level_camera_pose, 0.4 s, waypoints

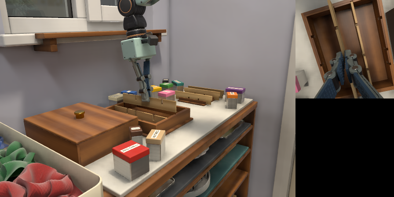R -9 205 762, 13 99 -10, -64 1 -77, 4. Camera 1080, -1 27 96, 100 3 0
R498551441513599490436501423004

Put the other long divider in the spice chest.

R497553441513599490436501423000
